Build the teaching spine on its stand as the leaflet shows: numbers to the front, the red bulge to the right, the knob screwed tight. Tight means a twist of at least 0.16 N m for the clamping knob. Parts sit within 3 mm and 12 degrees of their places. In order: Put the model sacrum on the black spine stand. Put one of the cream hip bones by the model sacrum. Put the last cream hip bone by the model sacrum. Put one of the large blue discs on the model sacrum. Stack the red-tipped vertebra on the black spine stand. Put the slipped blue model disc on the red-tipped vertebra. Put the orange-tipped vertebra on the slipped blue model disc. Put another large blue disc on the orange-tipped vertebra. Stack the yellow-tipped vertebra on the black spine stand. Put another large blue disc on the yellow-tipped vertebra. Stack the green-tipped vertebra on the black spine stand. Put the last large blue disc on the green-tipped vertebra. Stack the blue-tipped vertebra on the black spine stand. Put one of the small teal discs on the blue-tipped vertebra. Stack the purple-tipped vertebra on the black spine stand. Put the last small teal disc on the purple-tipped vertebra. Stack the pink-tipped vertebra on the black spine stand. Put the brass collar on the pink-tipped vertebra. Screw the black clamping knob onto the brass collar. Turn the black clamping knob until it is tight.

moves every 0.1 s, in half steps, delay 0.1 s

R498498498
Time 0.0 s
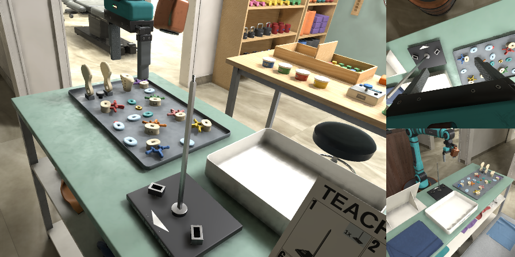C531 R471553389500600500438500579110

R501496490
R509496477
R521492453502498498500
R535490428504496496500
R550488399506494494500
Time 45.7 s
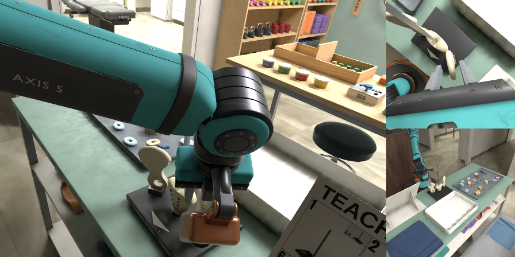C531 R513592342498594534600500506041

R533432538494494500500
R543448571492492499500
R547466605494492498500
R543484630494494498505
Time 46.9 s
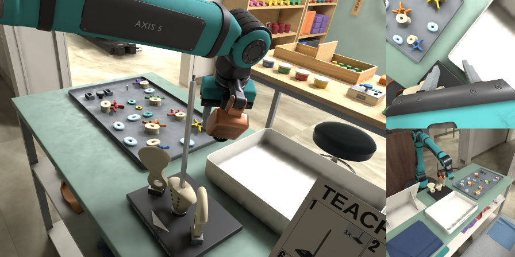C531 R522588400498596528600500506055

R444566630512516499500
R442578620514516499500
R443588608514514499500
R448592588512512501503
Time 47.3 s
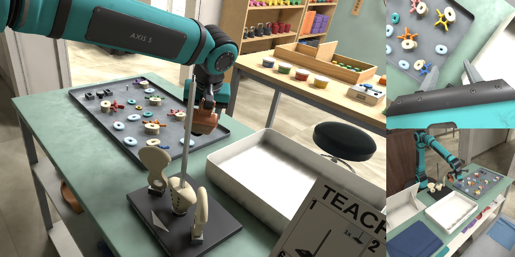C531 R513600422501594533600500497060

R458588567510510499500
R471572542508508499500
R481554523
R491532509
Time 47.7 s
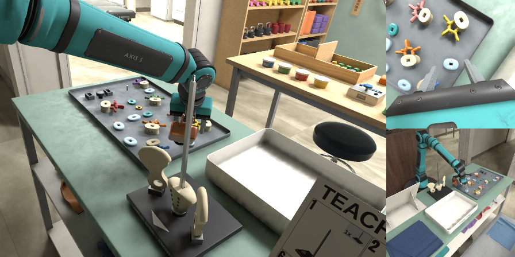C531 R506614434503593538600500491063

hold
R498502500502500500500
hold
hold
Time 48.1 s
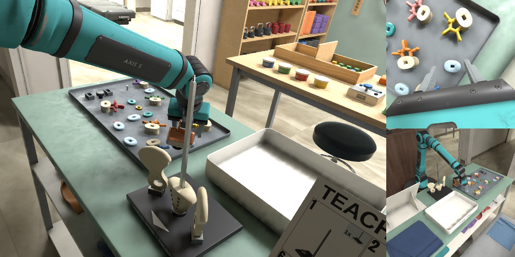C531 R506618435504592539600500491063

hold
hold
hold
R500498496
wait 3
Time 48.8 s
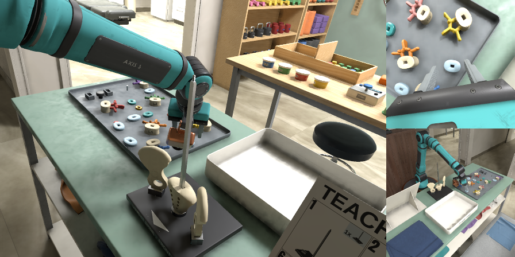C531 R506618434504592539600500491063

R500504498500500500497
R502514496500500500495
R502528496
R502534496500502500500
R500532496
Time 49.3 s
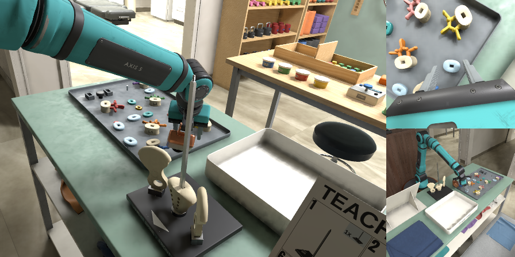C531 R506620434504592539600500491058

R500522496
hold
hold
hold
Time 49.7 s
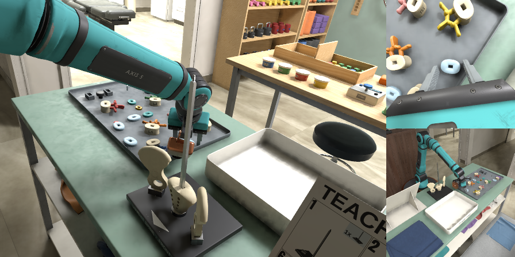C531 R506625434504592539600500490058

R500498500500500500460
R500498500500500500460
R500498500500500500460
R498498498500500500490
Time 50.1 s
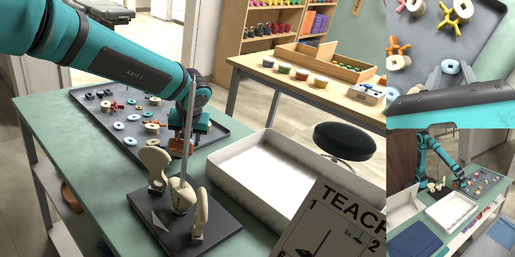C531 R506625434504592539600500490045

R498498498500500500490
R498498498500500500490
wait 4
R500490498
R500476496
R497450486500504500500
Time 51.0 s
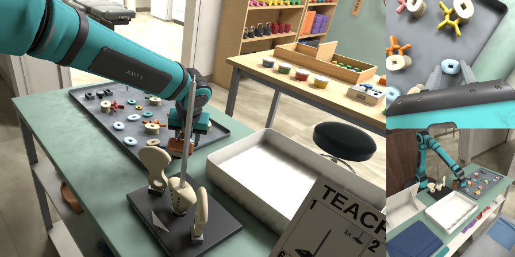C531 R506624434504592539600500490045

R496424472500510500500
R493396452500518500500
R492378434500526500500
R491370418500532500500
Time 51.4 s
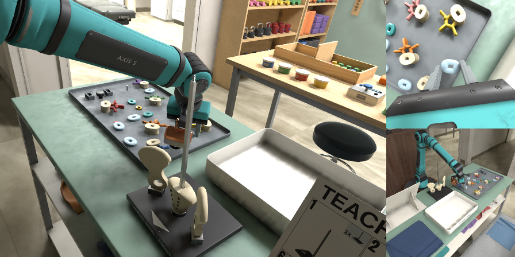C531 R506612429506592538599500483045

R490368406500534502500
R491368400500534502500
R493368398500532502500
R493370398500532500500
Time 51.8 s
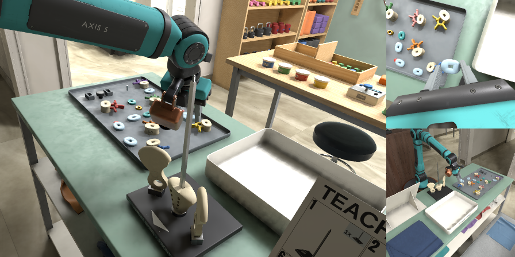C531 R504589413513592537593501464045

R493370398500530500500
R495368400500526500500
R497366400500520502500
R500366402500516502500
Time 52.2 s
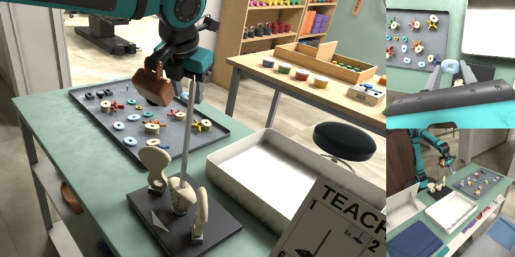C531 R503567396519592535586502449045

R499370400
R499380396
R499396394500498500500
R499424398500494502500
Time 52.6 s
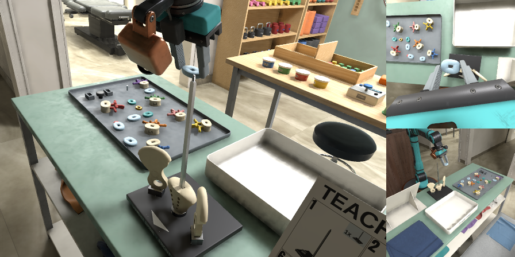C531 R503545378520592534583503444045

R500452408500492502500
R499476430500492500500
R499494452
hold
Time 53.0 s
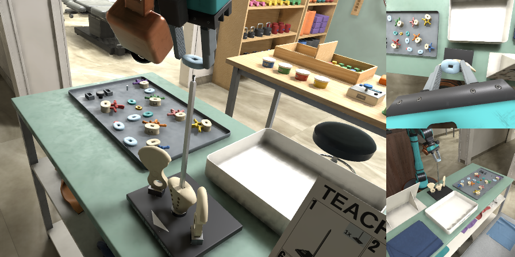C531 R503537363518592535585504448045

R497502490
hold
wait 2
R500500500
R500502500
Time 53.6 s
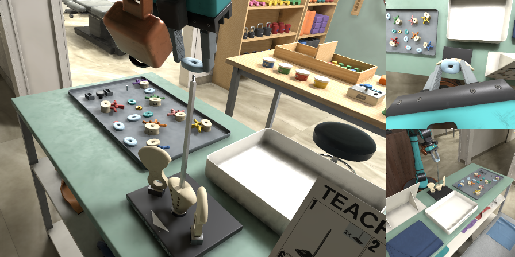C531 R503538362518592535585503448045

R500510500
R500516500
R500526500
R500534500
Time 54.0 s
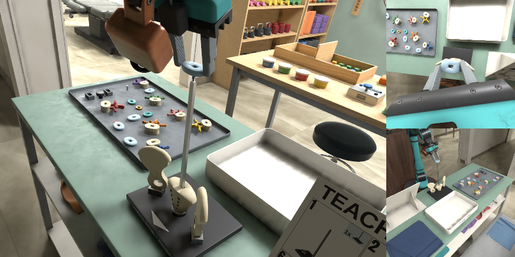C531 R504540362518592535585503448045

R498548498
R498564498
R498586498
R498606500
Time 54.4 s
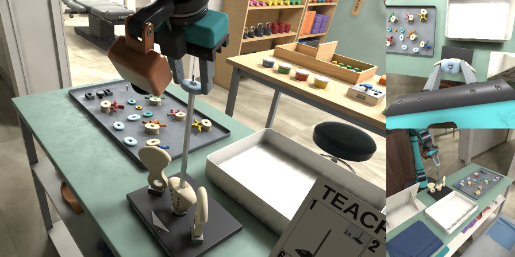C531 R504549362518592535585503448045

R498618500
R498622500
R498624500
R498624498
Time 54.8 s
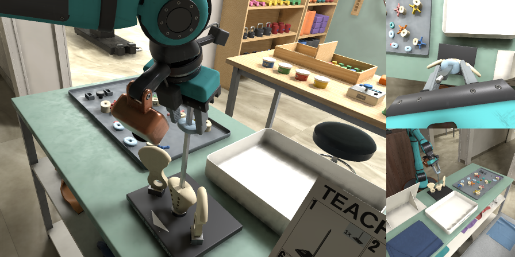C531 R504569362518592535585503448045

R496626500
R496622500
R498610500500498500500
R498594500
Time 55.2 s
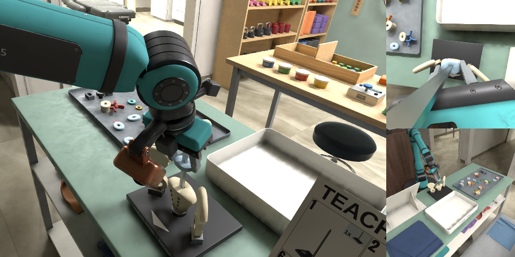C531 R504591362518592535585503448045

R498566500
R498538498
R498514498
hold
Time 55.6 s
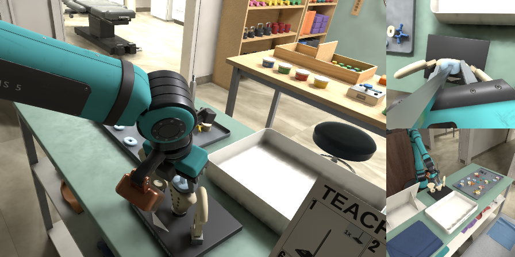C531 R504603362517592535586503449045

hold
R498500500500500500514
R498500500500500500509
hold
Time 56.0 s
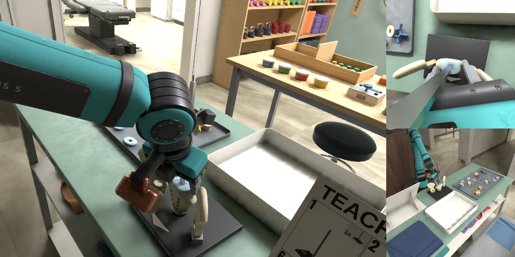C531 R504603362517592535586503449059

hold
R498492498
R498486498500500502500
R495474492502500504500
R493464486
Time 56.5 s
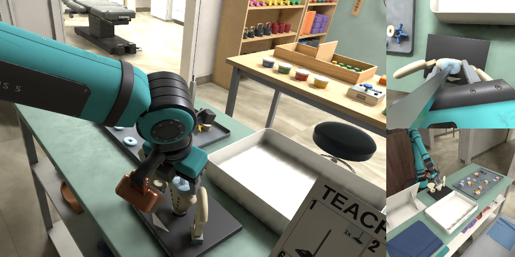C531 R504602362517592535586504449054

R486454469502500506500
R475450452502500504500
R458454439502492504500
R440460440500478502500
